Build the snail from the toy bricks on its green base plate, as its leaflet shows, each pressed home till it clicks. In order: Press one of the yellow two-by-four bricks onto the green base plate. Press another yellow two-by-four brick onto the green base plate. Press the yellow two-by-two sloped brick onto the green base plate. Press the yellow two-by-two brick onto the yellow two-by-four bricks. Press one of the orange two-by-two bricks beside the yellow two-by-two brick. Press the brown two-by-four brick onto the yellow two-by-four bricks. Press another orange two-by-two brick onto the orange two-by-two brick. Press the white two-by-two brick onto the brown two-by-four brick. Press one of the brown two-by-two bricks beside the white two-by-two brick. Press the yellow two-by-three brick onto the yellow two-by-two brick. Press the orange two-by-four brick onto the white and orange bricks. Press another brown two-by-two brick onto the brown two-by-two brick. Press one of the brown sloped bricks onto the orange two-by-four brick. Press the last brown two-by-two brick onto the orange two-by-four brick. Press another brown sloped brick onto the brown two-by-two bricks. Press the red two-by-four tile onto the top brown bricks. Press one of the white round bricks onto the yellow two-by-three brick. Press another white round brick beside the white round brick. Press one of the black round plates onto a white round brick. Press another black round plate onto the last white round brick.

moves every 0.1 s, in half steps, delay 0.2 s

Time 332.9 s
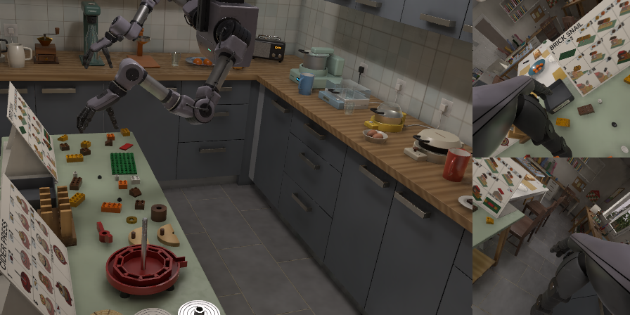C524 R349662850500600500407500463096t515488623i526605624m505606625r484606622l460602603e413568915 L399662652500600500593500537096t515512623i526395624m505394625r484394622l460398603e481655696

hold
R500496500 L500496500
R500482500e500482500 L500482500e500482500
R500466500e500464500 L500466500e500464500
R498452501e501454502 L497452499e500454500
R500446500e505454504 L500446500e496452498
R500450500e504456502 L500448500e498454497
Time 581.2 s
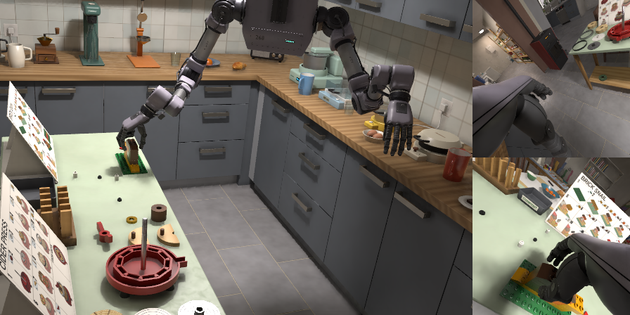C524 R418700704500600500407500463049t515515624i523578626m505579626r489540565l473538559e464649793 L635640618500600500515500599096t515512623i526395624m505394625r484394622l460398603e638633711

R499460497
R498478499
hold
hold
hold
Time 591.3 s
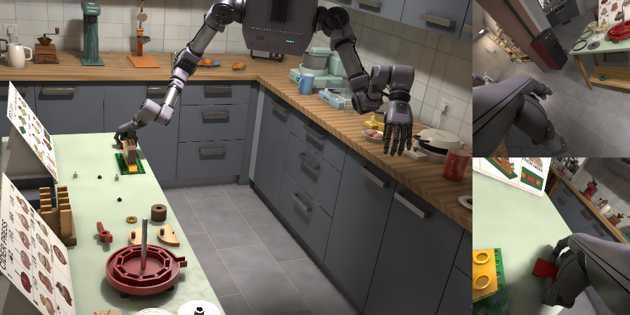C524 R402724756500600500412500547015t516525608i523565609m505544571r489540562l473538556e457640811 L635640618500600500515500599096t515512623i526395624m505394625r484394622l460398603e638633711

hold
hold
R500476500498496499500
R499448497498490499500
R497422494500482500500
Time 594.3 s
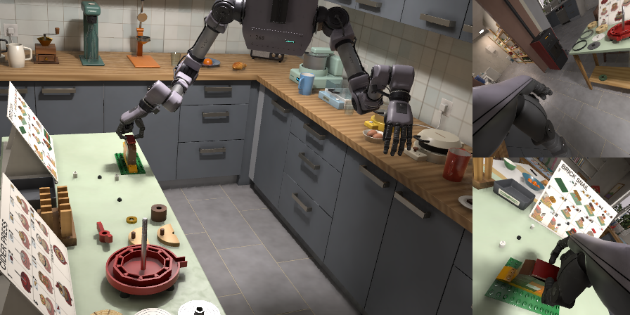C524 R415696711500600500402500480014t515525608i523566610m505544567r488542558l473539554e459647797 L635640618500600500515500599096t515512623i526395624m505394625r484394622l460398603e638633711

hold
R500504500
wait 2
R500500500500502500500
R502496501
R502496501500502500500
R502500501501504498500
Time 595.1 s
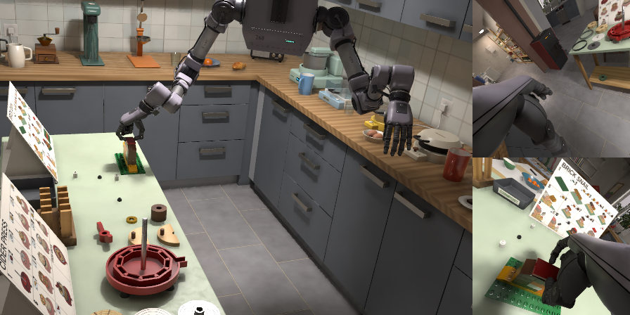C524 R415697711500600500402499480014t514525608i523566610m505544567r488542558l473539554e460647796 L635640618500600500515500599096t515512623i526395624m505394625r484394622l460398603e638633711

R500504500
R499506497
hold
R500504500
hold
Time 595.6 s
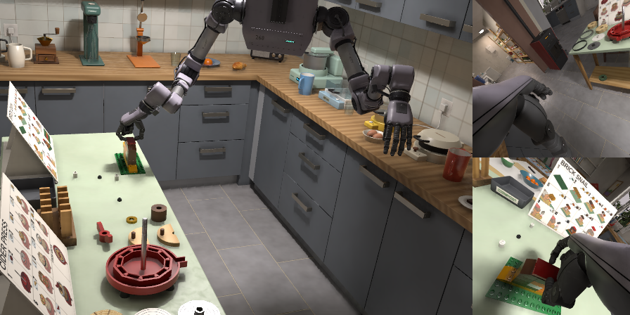C524 R415698711500600500402500482014t514525608i523566610m505544567r488542558l473539554e460647795 L635640618500600500515500599096t515512623i526395624m505394625r484394622l460398603e638633711

hold
R500504500t501501500i500498499
Rt500499500i500499500
Ri500501500
Rt500499500
Rt500499500i500502500
Rt500498500i500502500
Rt500496500i500504500
hold
Rt500499500i500503500m500500503r500499503l500499502
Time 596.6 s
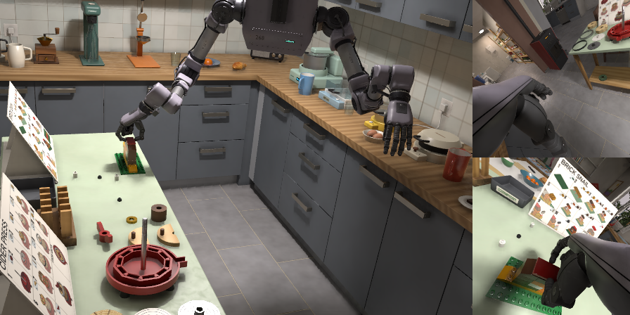C524 R415698711500600500402500482017t514524608i523567609m505544567r488542558l473539554e460648795 L635640618500600500515500599096t515512623i526395624m505394625r484394622l460398603e638633711

Rt501501500m500500505r500499505l500499504
R500498500m500500506r500499505l500499505
R500496500r500499504
R500492500m500500503r500499503l500500502
R500488500
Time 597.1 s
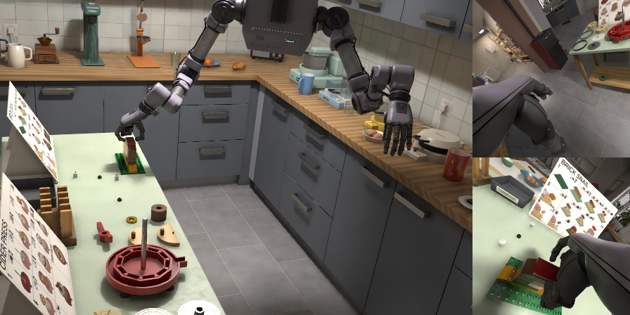C524 R415698711500600500402500482021t515521608i523571610m505544571r489541563l473537557e460648795 L635640618500600500515500599096t515512623i526395624m505394625r484394622l460398603e638633711

R500488500
hold
hold
hold
R501500503t501503500i500497500
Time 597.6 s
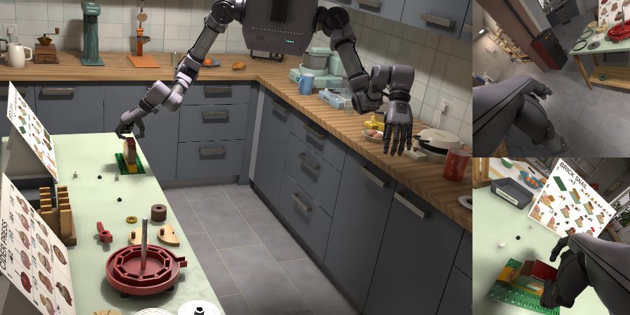C524 R415696711500600500402500482021t515522608i523571610m505544574r489540566l473537559e459647796 L635640618500600500515500599096t515512623i526395624m505394625r484394622l460398603e638633711

Rt500505500i499495500
R501502503
Ri500495500
Ri499495500
R500502500t500501500i499495500
R500504500t500502500i499495500
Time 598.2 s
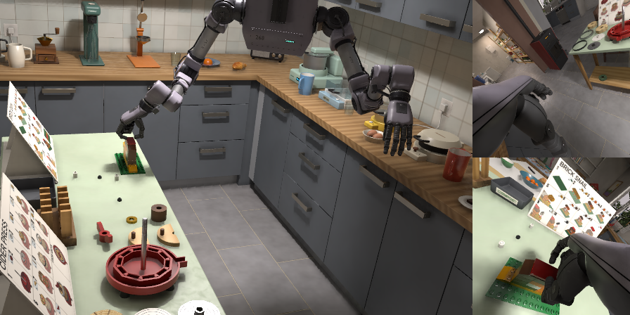C524 R415696711500600500402500482013t515527608i523565610m505544574r489540566l473537559e459647796 L635640618500600500515500599096t515512623i526395624m505394625r484394622l460398603e638633711

R502506501t500503500i499495500
R502510501t500504500i499495500
R500516500t500504500i499496500
R500522500t500504500
R502528501500500500500t500503501
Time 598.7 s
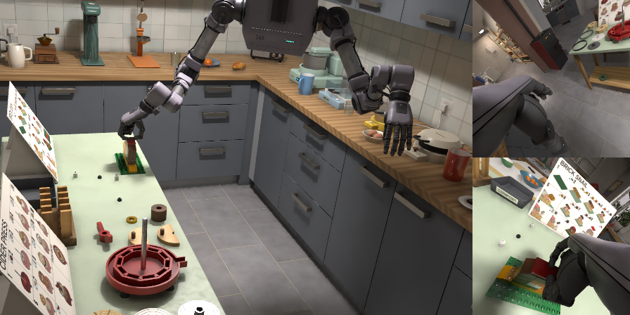C524 R415697711500600500402500482005t515530608i522557609m505544574r489540566l473537559e460647796 L635640618500600500515500599096t515512623i526395624m505394625r484394622l460398603e638633711

R502530504
R504528505t500503502
hold
R504524505
R505514507t501502503
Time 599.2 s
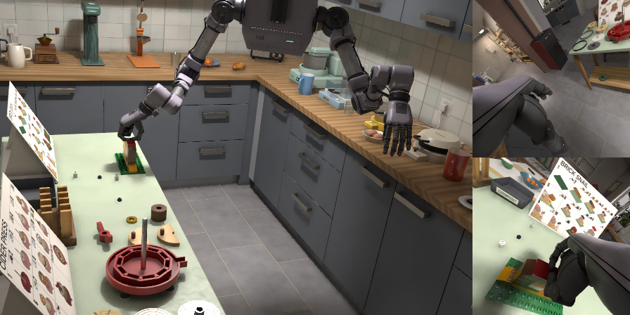C524 R414699711499600499402499482000t515535606i521553607m505544574r489540566l473537559e461648796 L635640618500600500515500599096t515512623i526395624m505394625r484394622l460398603e638633711

R505502507
R503494506t500498502i500502502
R501486505t501506498i500493497m500500499r500500499l500500499
R501486503t502514492i499485491m500500497r500500497l500500497
R500490500t502515492i499486491
R500496500t499497503i500505503m500500501r500500501l500500502
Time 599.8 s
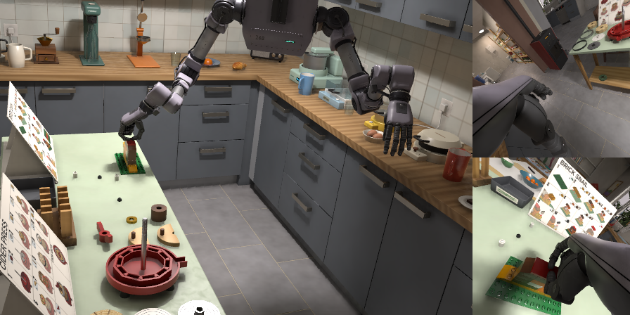C524 R415697712500600500402500482000t516537608i522554609m505544574r489540566l473537559e460647796 L635640618500600500515500599096t515512623i526395624m505394625r484394622l460398603e638633711

Rt500497503r500500503l500500503
hold
hold
R504492472500488500500
R510486443500476500500
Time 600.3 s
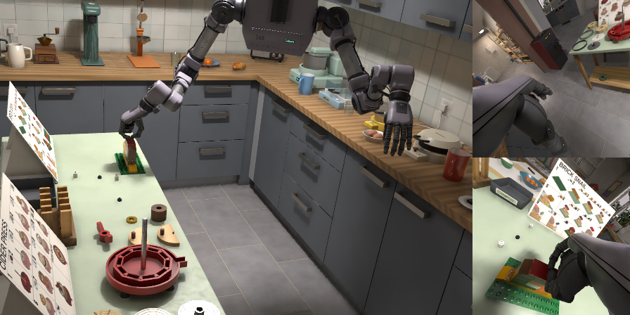C524 R415696712500600500402500482000t515538608i522554609m505544574r489540566l473537559e459647797 L635640618500600500515500599096t515512623i526395624m505394625r484394622l460398603e638633711

R514490420500468500500
R516498412500464500500
R518502406500460500500
R518502402500460500500
R517506403498460499500
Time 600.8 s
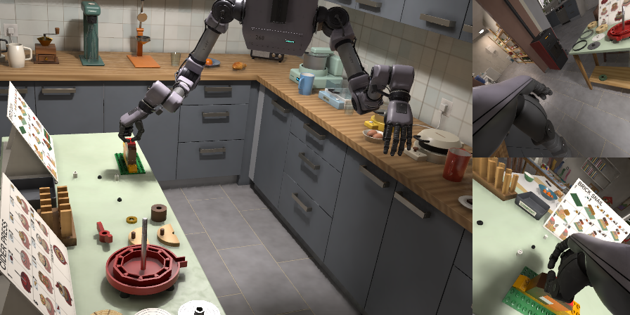C524 R418694697500600500408500462000t516538609i522555610m505544574r489540566l473538560e463650786 L635640618500600500515500599096t515512623i526395624m505394625r484394622l460398603e638633711

R518516406497460501500
R514536420497462501500
R511554442500466500500
R506558466500470500500
R502548485497478501500
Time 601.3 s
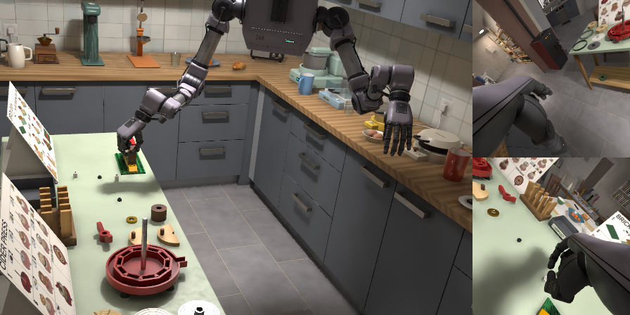C524 R422698673500600500427500432000t516538609i522555610m505544574r489540566l473538560e468651767 L635640618500600500515500599096t515512623i526395624m505394625r484394622l460398603e638633711

R499530497497488501500
R499512502
hold
hold
B503497495
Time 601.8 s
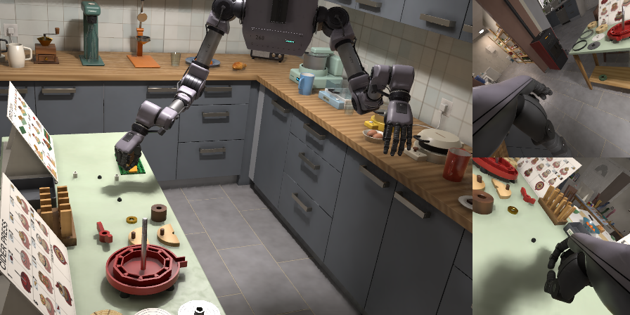C524 R423708668500600500440500420000t516538609i522555610m505544574r489540566l473538560e469651762 L635640618500600500515500599096t515512623i526395624m505394625r484394622l460398603e638633711

B511490482
B522480464
B532470447
B537464438
B537463437
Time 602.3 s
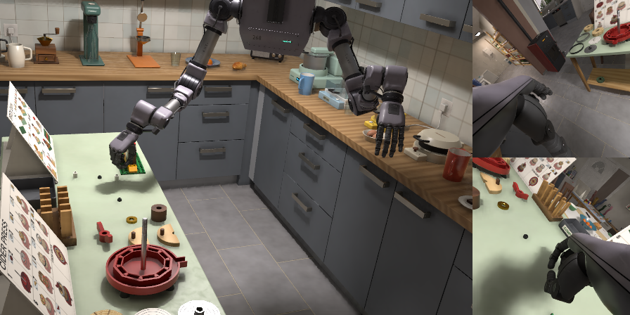C524 R413708671500600500436500424000t516538609i522555610m505544574r489540566l473538560e464651763 L623640611500600500520500598096t515512623i526395624m505394625r484394622l460398603e631633704

B533468444
B526475456
B514486475
hold
hold
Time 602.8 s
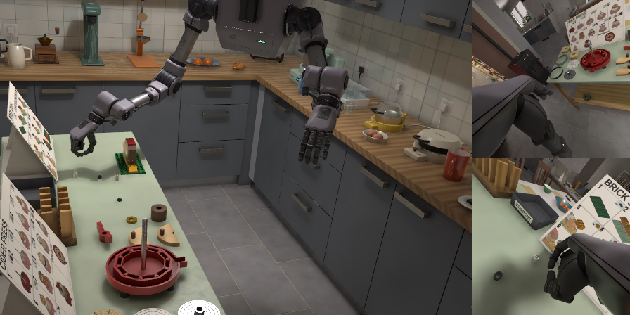C524 R372707688500600500421499438000t516538609i522555610m505544574r489540566l473538560e442651768 L565640586500600500540500592096t515512623i526395624m505394625r484394622l460398603e592633675

hold
hold
hold
hold
R500500475500490500500t500497500i500503500
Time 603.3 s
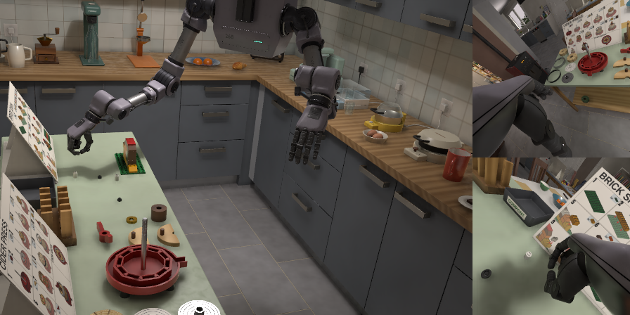C524 R371708690500600500420500440000t516538609i522555610m505544574r489540566l473538560e441651769 L562640585500600500541500591096t515512623i526395624m505394625r484394622l460398603e590633674

R499500450500478500500t500493500i501507500
R496502429500472500500t500490501i501510500
R494506430500472500500t500490500i501510500
R495518449500476500500
R497526470500484500500
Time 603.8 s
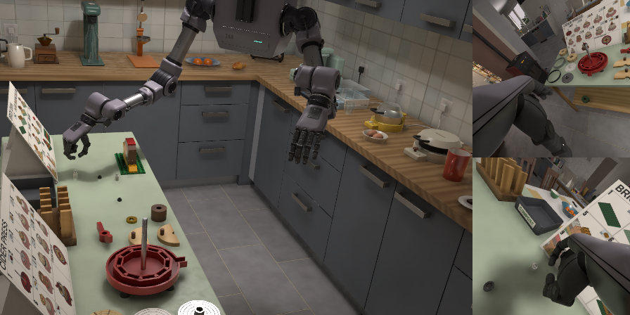C524 R370708680500600500430500428008t516531609i522563610m505544574r489540566l473538560e439649761 L562640585500600500541500591096t515512623i526395624m505394625r484394622l460398603e590633674

R501524490500492500500
Rt500499500
R499504502
hold
hold
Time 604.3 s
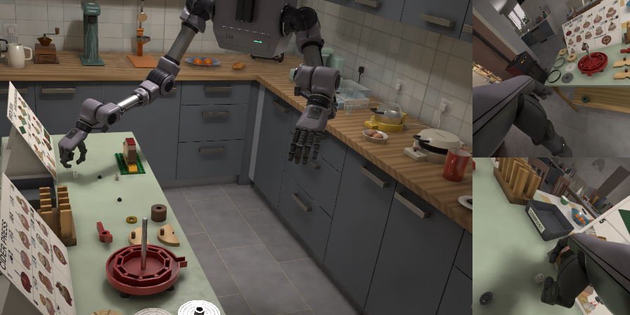C524 R369713674500600500438500421015t516526609i523568610m505544574r489540566l473538560e437645752 L562640585500600500541500591096t515512623i526395624m505394625r484394622l460398603e590633674

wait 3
R501498498
hold
R502500499
hold
hold
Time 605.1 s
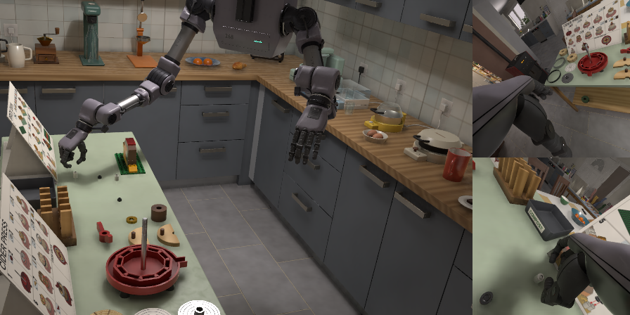C524 R370713674500600500438500421015t515525609i523568610m505544574r489540566l473538560e437646752 L562640585500600500541500591096t515512623i526395624m505394625r484394622l460398603e590633674

hold
R502518499
R504534499
R504536499
R501528502
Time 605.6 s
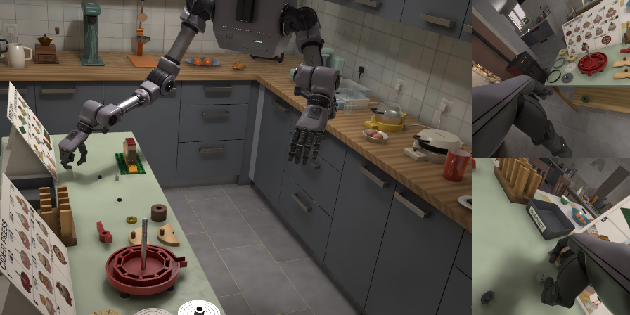C524 R370715674500600500438500421015t515525609i523568610m505544574r489540566l473538560e437645751 L562640585500600500541500591096t515512623i526395624m505394625r484394622l460398603e590633674

R500524500
R500524500
R500516500
R500508500
R500504500
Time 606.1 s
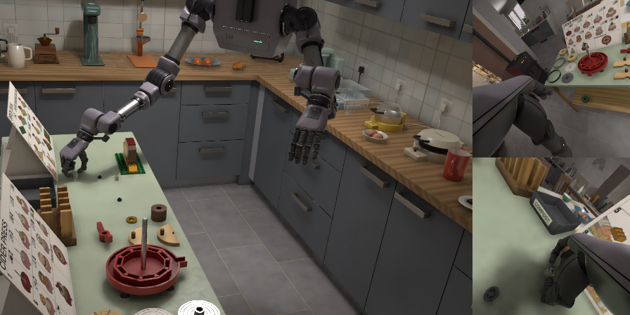C524 R370722674500600500438500421015t515525609i523568610m505544574r489540566l473538560e437644747 L562640585500600500541500591096t515512623i526395624m505394625r484394622l460398603e590633674

hold
hold
R498500501t500502500i500498500
R496500501t500505500i500495500
Rt500505500
Ri500495500
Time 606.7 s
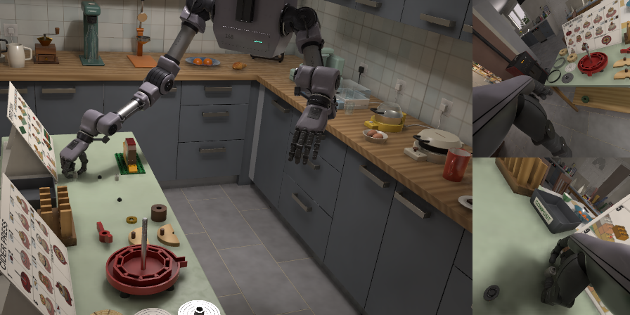C524 R370723674500600500438500421014t516526609i523567610m505544574r489540566l473538560e437644747 L562640585500600500541500591096t515512623i526395624m505394625r484394622l460398603e590633674

Ri500495500
Rt500501500i500495500
Rt500502500i500495500
Rt500503500i500495500
R499496502t500500499i500499499
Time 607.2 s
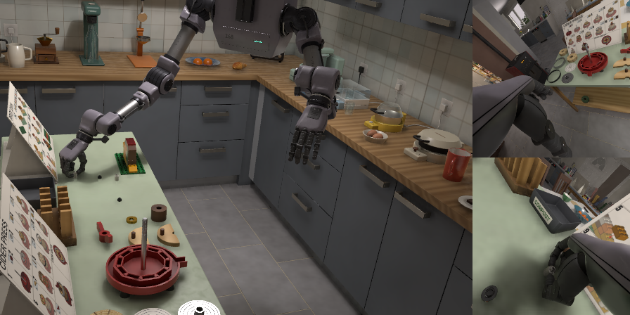C524 R370723674500600500438500421006t516530609i522559610m505544574r489540566l473538560e437643746 L562640585500600500541500591096t515512623i526395624m505394625r484394622l460398603e590633674

R501472502t501503498i500497497m500500498r500500498l500500498
R501442504t501506496i500494495m500500497r500500497
R509420515t501507497m500500497l500500497
R517412529t501508497i500493497m500500497r500500497
R532422550t501507498m500500497r500500497l500500498
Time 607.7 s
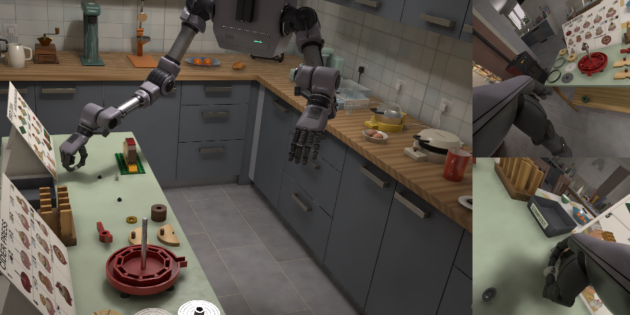C524 R370715675500600500438500421004t515532607i522557609m505544572r489540564l473538558e437645751 L562640585500600500541500591096t515512623i526395624m505394625r484394622l460398603e590633674

R543438565m500500497l500500498
R552460578m500500497r500500497l500500498
R556476585
R556492587m500500497r500501497l500501498
R557500590
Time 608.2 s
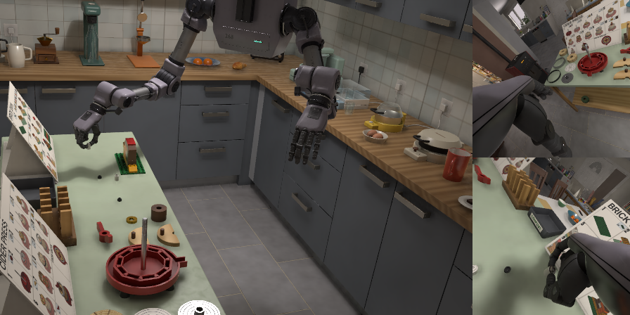C524 R380698690499600500438499421003t515532608i522557609m505544567r489540560l473538555e441651774 L562640585500600500541500591096t515512623i526395624m505394625r484394622l460398603e590633674

R559502590m500500497r500501498l500501498
R561502589
R562500587m500501498r500501498l500501498
R562500585
R556504579
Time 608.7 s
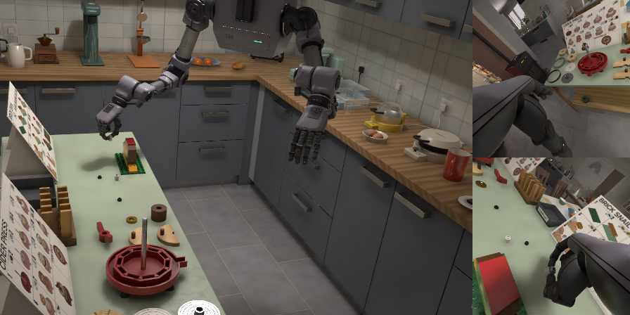C524 R396697713499600500438499421003t515532608i522557609m505544564r488541557l473539552e448650802 L562640585500600500541500591096t515512623i526395624m505394625r484394622l460398603e590633674

R547510572
R533526554
R519536530
R508530510
R503516505
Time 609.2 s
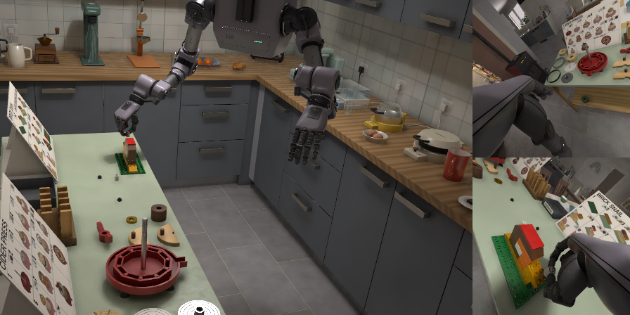C524 R408701730499600500438500421004t515532608i522557609m505545563r488542556l472539551e456642823 L562640585500600500541500591096t515512623i526395624m505394625r484394622l460398603e590633674

R499506502
hold
hold
R501506502
R501510504
R501510504
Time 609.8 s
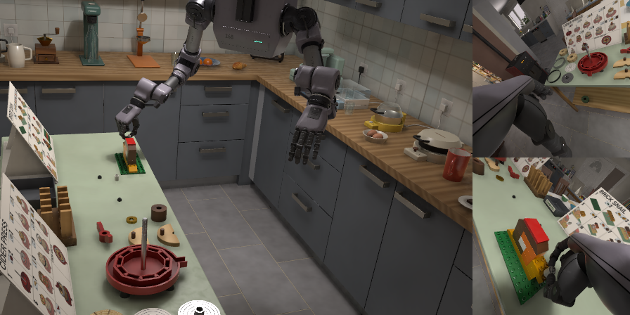C524 R409704731500600500438500421004t515532608i522557609m505545563r488542556l472539551e458643823 L562640585500600500541500591096t515512623i526395624m505394625r484394622l460398603e590633674

R499508502
R500506500
R501504498
hold
R500504500
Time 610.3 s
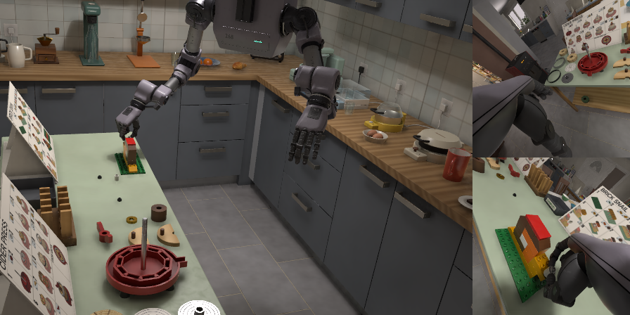C524 R409706732500600500438500421004t515532608i522557609m505545563r488542556l472539551e459643823 L562640585500600500541500591096t515512623i526395624m505394625r484394622l460398603e590633674

hold
hold
R500506500
R500512500
R500514500
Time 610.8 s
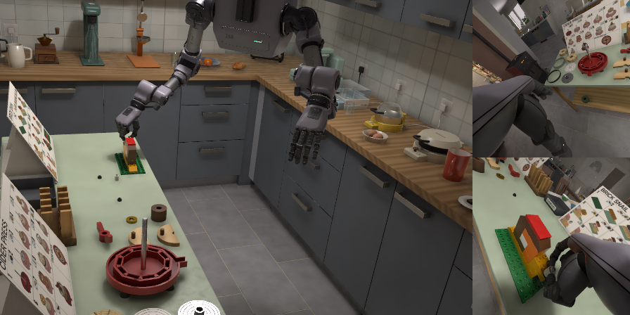C524 R409706732500600500438500421004t515532608i522557609m505545563r488542556l472539551e459643823 L562640585500600500541500591096t515512623i526395624m505394625r484394622l460398603e590633674

R500514500t503507498r500501500l500501500
hold
hold
hold
hold
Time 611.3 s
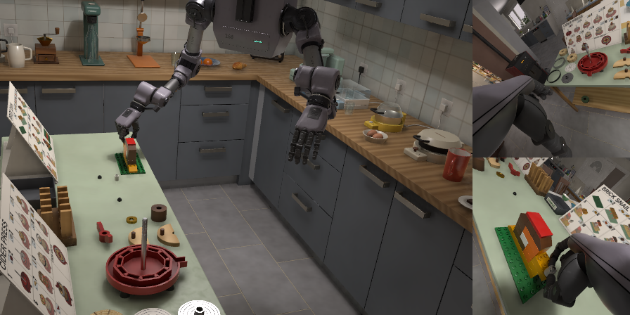C524 R408708732500600500438500421004t515532607i522556609m505545563r488543556l472540551e460644822 L562640585500600500541500591096t515512623i526395624m505394625r484394622l460398603e590633674

R502500501
R502496501
R502496501
R500496500t502505499i499495498
Rt502503500i500497499m500500501r500500501
Rt502503499m500500502r500499502l500499501
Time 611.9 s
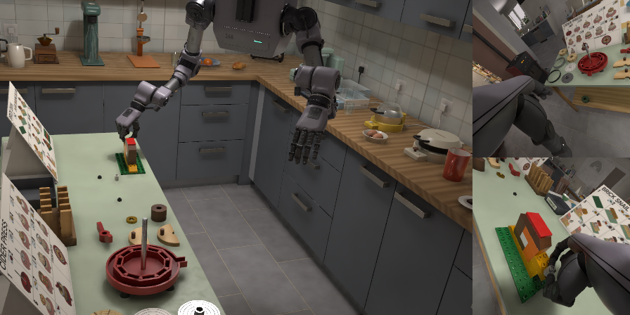C524 R409708732500600500438500421004t515532608i522557609m505545563r488543556l472540551e460643822 L562640585500600500541500591096t515512623i526395624m505394625r484394622l460398603e590633674

hold
Rm500500502l500499502
Rt501502499i500498499l500500501
Rt500501500i500499500m500500499l500501500
Rt500499500i500501500m500500499
Rl500500499
Rt500499500i500501500
Rt500499500i500501500
Rt500497500i500503500
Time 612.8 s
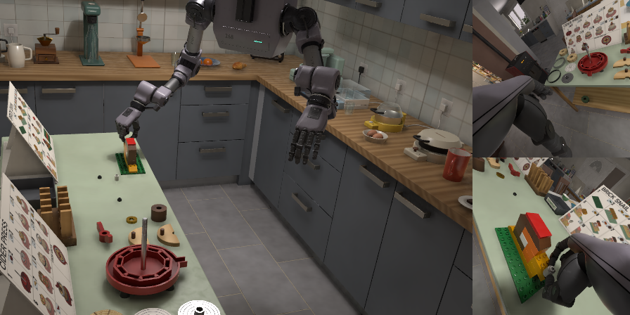C524 R409707732500600500438500421007t515530609i522558610m505545564r488542558l472540552e460643823 L562640585500600500541500591096t515512623i526395624m505394625r484394622l460398603e590633674

Rt500496500i500504500
Ri500504500m500500501r500500501l500500501
Rt500500499i500503500m500499505r500499504l500499504
Rt500502500m500499507r500499505l501498505
Rm500499507r500499505l500498506
Rt500502500m500500505r500499505
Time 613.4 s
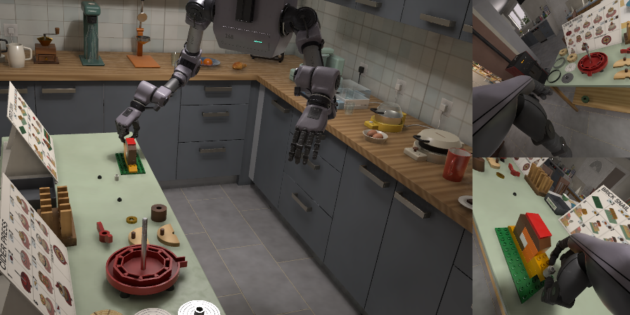C524 R409707732500600500438500421012t515527608i522563610m505544567r488541560l473539554e460643823 L562640585500600500541500591096t515512623i526395624m505394625r484394622l460398603e590633674

Rm500500503
Rl500500501
R500496500m500500501l500500501
R501474498500496500500
R498450491500492500500
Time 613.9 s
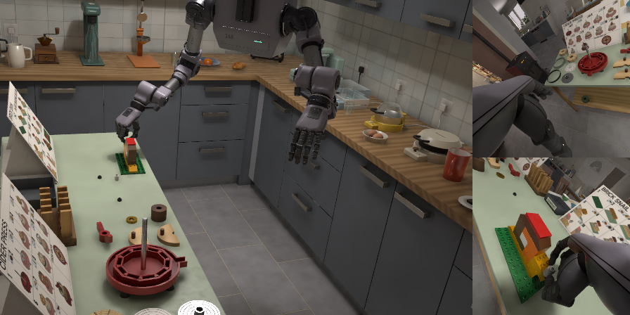C524 R409707732500600500438500421010t516529608i522564610m505543574r489540566l473537559e460643823 L562640585500600500541500591096t515512623i526395624m505394625r484394622l460398603e590633674

R488442468500484500500
R480446441500476500500
R476464417500474500500
R474486408500474500500
R476498403501474498500
